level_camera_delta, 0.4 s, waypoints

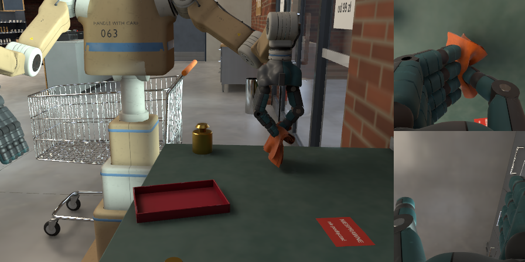R -578 323 963, 0 100 0, 100 0 -9, 156, tips 0 -96 181, 43 93 184, 14 93 184, -14 93 184, -43 93 184. L 218 280 1019, 0 100 0, 99 1 -10, 0, tips 0 18 181, 43 -8 179, 14 -8 179, -14 -8 179, -43 -8 179. Camera 401, 0 28 96, 100 1 0

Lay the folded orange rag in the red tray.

R500500499500500500500 L496499495499496500500t500477490i500511495m500511495r500511495l500511495
